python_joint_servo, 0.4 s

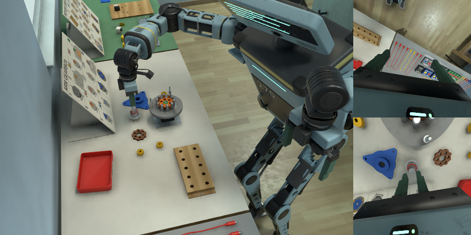R joints 117 62 -96 96 -90 85 -130, 518 -385 916, 0 0 -100, 27 96 0, 22. L joints 19 125 36 107 -48 101 -145, 366 361 1221, 0 0 -100, 0 100 0, 110. Torso joints 414. Base. Camera 885 712 1894, -33 -64 -69, -87 49 -4
right.servo_j([2.047, 1.077, -1.670, 1.667, -1.566, 1.487, -2.274])
right.gripper.move(0.022)
left.servo_j([0.329, 2.184, 0.634, 1.865, -0.834, 1.771, -2.527])
left.gripper.move(0.110)
torso.move(0.414)
base.move(0.000, 0.000, 0.000)

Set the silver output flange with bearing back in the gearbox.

right.servo_j([2.030, 1.078, -1.674, 1.669, -1.576, 1.469, -2.272])
right.gripper.move(0.032)
